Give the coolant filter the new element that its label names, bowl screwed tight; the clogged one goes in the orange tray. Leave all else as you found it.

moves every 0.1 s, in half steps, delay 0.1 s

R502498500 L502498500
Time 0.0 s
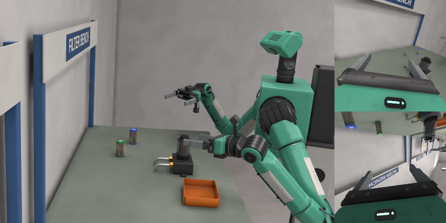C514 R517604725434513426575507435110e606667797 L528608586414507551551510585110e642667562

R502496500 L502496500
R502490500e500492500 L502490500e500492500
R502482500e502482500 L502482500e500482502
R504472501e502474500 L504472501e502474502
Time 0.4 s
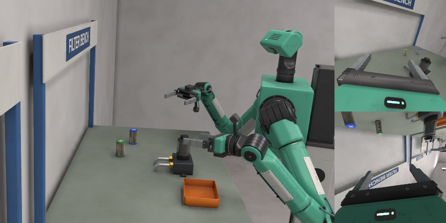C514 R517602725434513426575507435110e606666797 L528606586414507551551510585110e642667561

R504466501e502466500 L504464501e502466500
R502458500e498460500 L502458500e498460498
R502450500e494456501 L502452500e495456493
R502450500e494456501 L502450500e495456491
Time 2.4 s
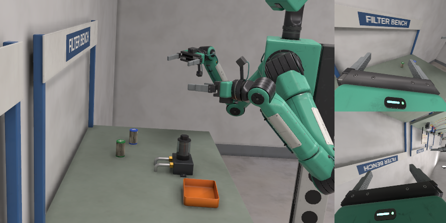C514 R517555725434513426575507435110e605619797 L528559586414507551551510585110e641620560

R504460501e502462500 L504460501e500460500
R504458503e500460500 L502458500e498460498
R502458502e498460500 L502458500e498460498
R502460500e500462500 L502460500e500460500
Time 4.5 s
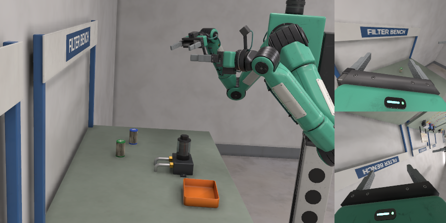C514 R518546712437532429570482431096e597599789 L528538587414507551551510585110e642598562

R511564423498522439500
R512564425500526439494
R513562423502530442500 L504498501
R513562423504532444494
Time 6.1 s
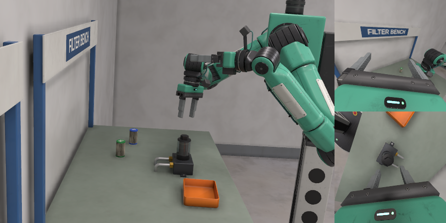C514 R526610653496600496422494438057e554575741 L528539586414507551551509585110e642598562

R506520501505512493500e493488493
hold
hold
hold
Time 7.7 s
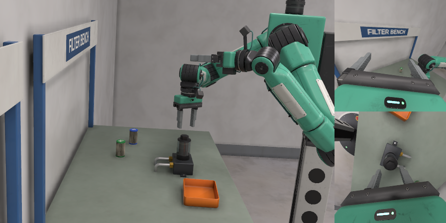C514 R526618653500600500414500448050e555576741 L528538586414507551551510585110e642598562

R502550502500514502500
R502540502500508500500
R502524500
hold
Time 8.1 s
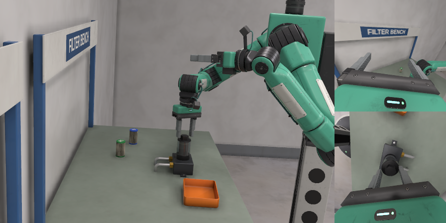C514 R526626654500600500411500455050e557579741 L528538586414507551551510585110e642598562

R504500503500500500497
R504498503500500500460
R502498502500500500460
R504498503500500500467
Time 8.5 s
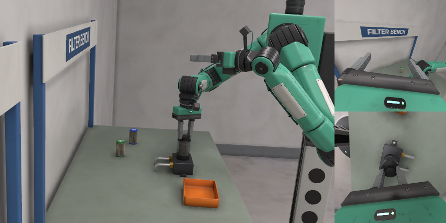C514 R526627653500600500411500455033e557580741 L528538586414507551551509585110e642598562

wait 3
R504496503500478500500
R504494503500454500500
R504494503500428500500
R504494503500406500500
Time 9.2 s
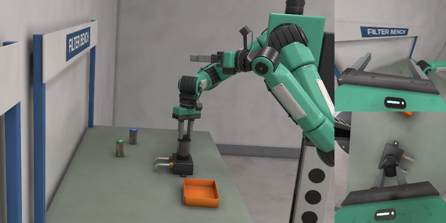C514 R526627653500600500419500441033e556578741 L528538586414507551551509585110e642598562

R504494503500398500500
R504494503500398500500
R504494503502398500500
R504494503502398502500
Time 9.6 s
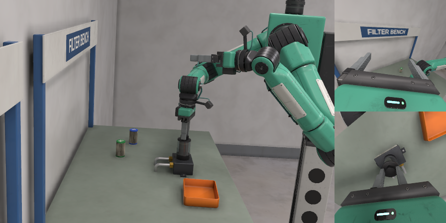C514 R526627654500600500489500401033e550569743 L528538586414507551551510585110e642598562

R504494503502398502500e486472498
R504494501502400500500
R504494501502398500500
R504494501502400502500
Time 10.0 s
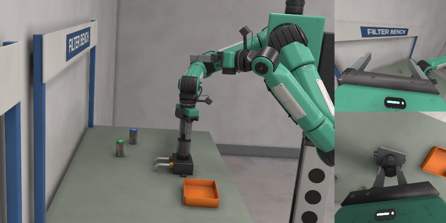C514 R526627654500600500561500421033e547562744 L528538586414507551551510585110e642598562

R504494501502400502500
R504494501502400502500
R504494501502400502500
R504496501502400502500
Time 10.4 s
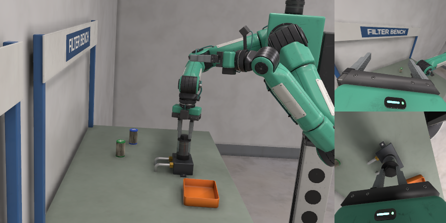C514 R526627654500600500597500477033e545557743 L528538586414507551551510585110e642598562

R506496501502398502500
R506496501500400502500e494482497
R506496501500400502500
R506496501500400500500
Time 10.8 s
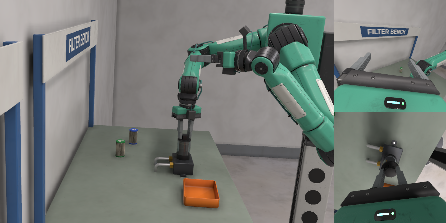C514 R526626654500600500581500559033e543551742 L528539586414507551551509585110e642598562

R506496501500400500500
R508496501500400500500
R508496503500398500500
R508496503500400500500
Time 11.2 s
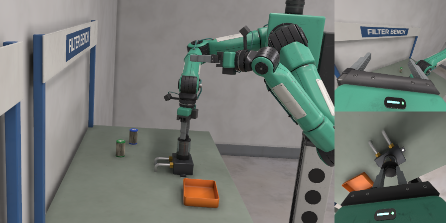C514 R525626653500600500516500599033e542546741 L528539586414507551551509585110e642598562

R508496503500400500500
R508496503500404500500
R507496505500422500500
R507496505500444500500
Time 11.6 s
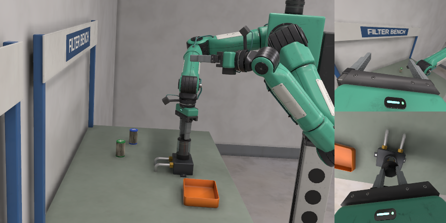C514 R525626653500600500446500584033e541543741 L528539586414507551551509585110e642598562

R507496505500470500500
hold
hold
R504498503500500500500
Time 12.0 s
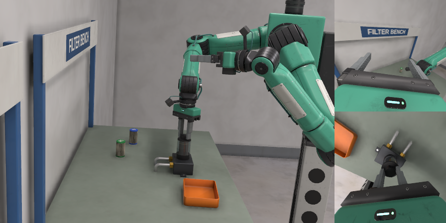C514 R525626653500600500431500572033e541542740 L528539586414507551551509585110e642598562

hold
hold
hold
R502498502500500500500
hold
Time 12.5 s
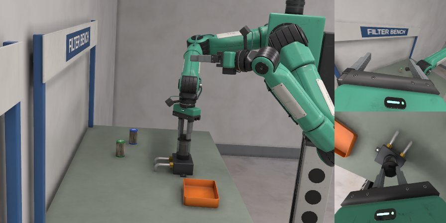C514 R525626653500600500430500572033e541542740 L528538586414507551551509585110e642598562

hold
hold
R502498502500500500510
hold
R502498500500502500500
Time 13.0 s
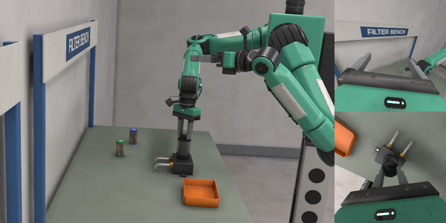C514 R525626653500600500430500571043e541543740 L528538586414507551551510585110e642598562

R504498501500516500500
R508496503500536500500
R507496505500562500500
R504498503500586500500
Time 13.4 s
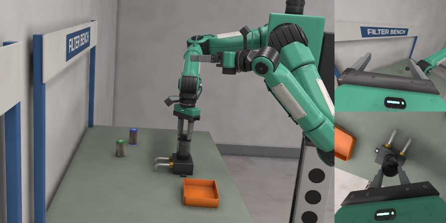C514 R526626653500600500445500584043e541543741 L528538586414507551551510585110e642598562

R502498502500600500500
R502498502500604500500
R504498501500602502500
R502498500500602502500
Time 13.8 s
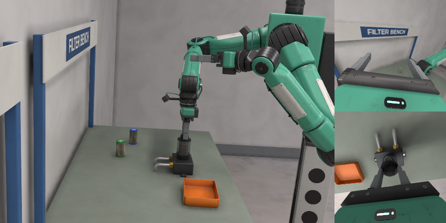C514 R526626653500600500518500598043e542547741 L528538586414507551551510585110e642598562

R502498502500604500500
R502498502498604500500
R504498501498604502500
R504498501500602500500
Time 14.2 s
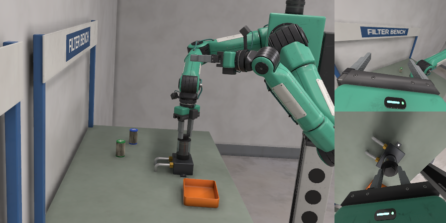C514 R526626654500600500583500555043e543551743 L528538586414507551551510585110e642598562

R502498500500602500500
R502498500500604502500
R504498501500602502500
R504498503500602500500
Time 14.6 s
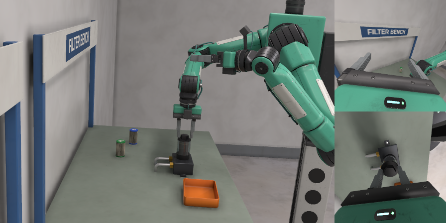C514 R526626653500600500598500480043e545555743 L528538586414507551551510585110e642598562

R502498502500602500500
R502498500498604500500
R502498502500604502500
R502498502500604502500
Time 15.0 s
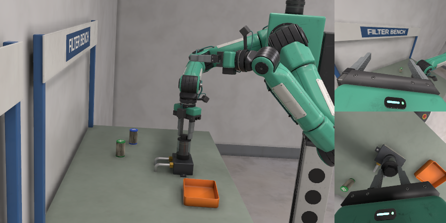C514 R526626653500600500554500416043e547561743 L528538586414507551551510585110e642598562

R502498500500604500500
R504498501500602500500e517538494
R502498500500602500500
R502498500500602502500
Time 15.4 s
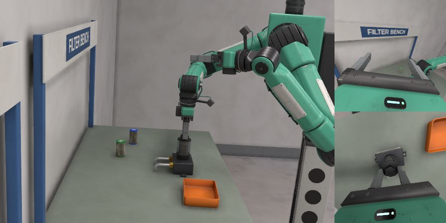C514 R526626654500600500478500403043e550569743 L528538586414507551551509585110e642598562

R502498500500602502500
R504500501498602500500
R502500502500590500500
R502502502500568500500
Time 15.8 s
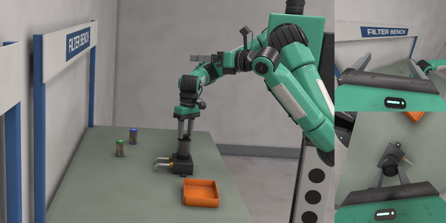C514 R526626654500600500416500446043e555576742 L528538586414507551551510585110e642598562

R502502500500542500500
hold
hold
R502498502500500502460
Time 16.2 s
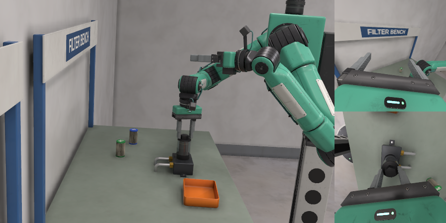C514 R526627653500600500405500470043e556578741 L528538586414507551551510585110e642598562

R502498502500500502460
R504498503500500500467
hold
hold
R504496503500486500500
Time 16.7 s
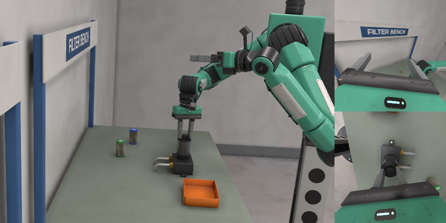C514 R526627653500600500405500470033e556578741 L528538586414507551551510585110e642598562

R504496503500466500500
R504494503500440500500
R504492503500416500500
R504492503500404500500
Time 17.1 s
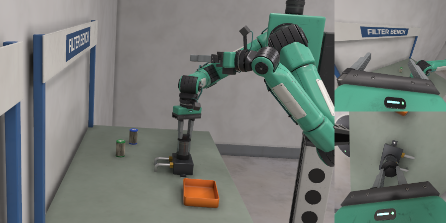C514 R526627653500600500416500446033e554575742 L528538586414507551551509585110e642598562

R504492503502398500500
R504492503502400500500
R504492503502400500500
R504492503502400500500
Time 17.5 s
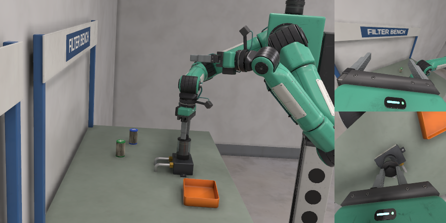C514 R526626653500600499474499403033e550568744 L528538586414507551551510585110e642598562

R504492503502400502500
R504494501502400502500
R504494501502398502500
R504494501502398502500e491476495
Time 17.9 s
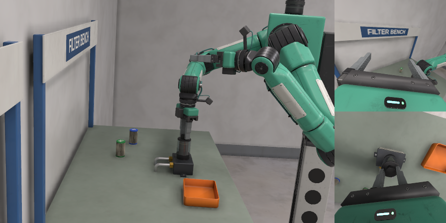C514 R526626654500600499556499417033e546559744 L528538586414507551551510585110e642598562

R504494501502400502500
R504494501502400502500
R504494501502400502500
R504494501502400502500
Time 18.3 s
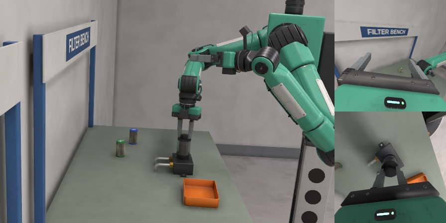C514 R526626654501600500598499480033e544554743 L528538586414507551551510585110e642598562

R506494501502402502500
R506494501500400502500
R506494501500400502500
R506494501500400502500
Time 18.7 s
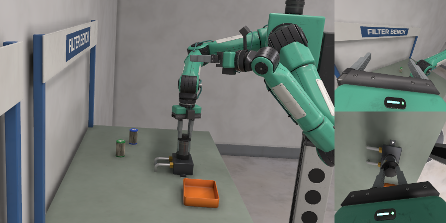C514 R526626653500600500585500553033e543549742 L528539586414507551551509585110e642598562

R506494501500400502500
R506494503500400502500
R508494503500400500500e498488500
R508494503500400500500
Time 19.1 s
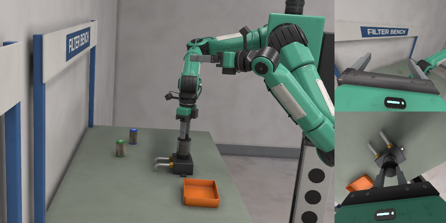C514 R525626653500600500534500594033e542546741 L528539586414507551551509585110e642598562

R508494503500400500500
R508494503500400500500
R508494503500400500500
R507494505500426500500
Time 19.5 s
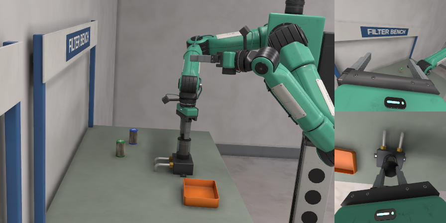C514 R525626653500600500451500587033e541542740 L528539586414507551551509585110e642598562

R507496505500466500500
hold
hold
R507496505500480500500
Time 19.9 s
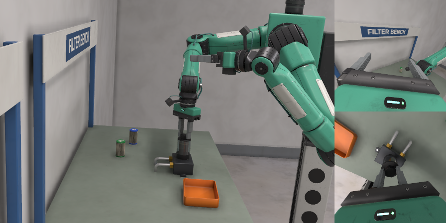C514 R526626653499600500431500573033e541541740 L528539586414507551551509585110e642598562

R507496505500462500500
R507496505500472500500
hold
hold
